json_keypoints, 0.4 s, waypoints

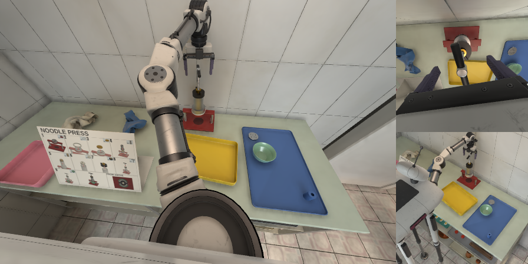R 891 74 1158, 0 0 -100, 18 -98 0, 110. Base. Camera 246 8 1473, 64 7 -77, 11 -99 0
{"arm": {"points": [891.6, 74.4, 1277.7, 879.7, 138.5, 1157.8, 902.6, 10.5, 1157.6]}, "base": [0.0, 0.0, 0.000]}

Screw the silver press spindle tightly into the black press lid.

{"arm": {"points": [836.1, 122.4, 1277.9, 812.4, 182.9, 1157.9, 859.8, 61.8, 1157.9]}}
